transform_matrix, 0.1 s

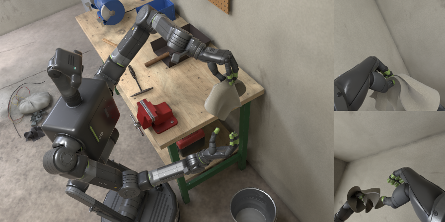R 583 28 1197, 12 47 88, 95 -30 3, 44, tips 15 18 124, 21 76 125, 4 76 126, -12 76 122, -28 79 109. L 594 105 1400, 48 -26 -84, -87 2 -50, 1, tips 14 -33 124, 21 -49 125, 5 -50 126, -13 -48 122, -27 -49 109. Camera 710 -629 2144, -30 58 -76, 95 28 -16
right matrix: -0.277 0.953 0.119 0.583 -0.832 -0.300 0.467 0.028 0.481 0.031 0.876 1.197; gripper: 0.044; thumb: 0.015 0.018 0.124; index: 0.021 0.076 0.125; middle: 0.004 0.076 0.126; ring: -0.012 0.076 0.122; little: -0.028 0.079 0.109
left matrix: -0.145 -0.866 0.479 0.594 -0.966 0.019 -0.259 0.105 0.215 -0.500 -0.839 1.400; gripper: 0.001; thumb: 0.014 -0.033 0.124; index: 0.021 -0.049 0.125; middle: 0.005 -0.050 0.126; ring: -0.013 -0.048 0.122; little: -0.027 -0.049 0.109

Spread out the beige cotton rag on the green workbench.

right matrix: -0.431 0.899 0.074 0.581 -0.802 -0.420 0.425 0.034 0.413 0.124 0.902 1.211; thumb: 0.015 0.017 0.124; middle: 0.004 0.076 0.125
left matrix: -0.147 -0.866 0.478 0.594 -0.965 0.020 -0.260 0.105 0.216 -0.499 -0.839 1.401; gripper: 0.000; thumb: 0.019 -0.064 0.111; index: 0.019 -0.032 0.117; middle: 0.005 -0.041 0.121; ring: -0.012 -0.048 0.121
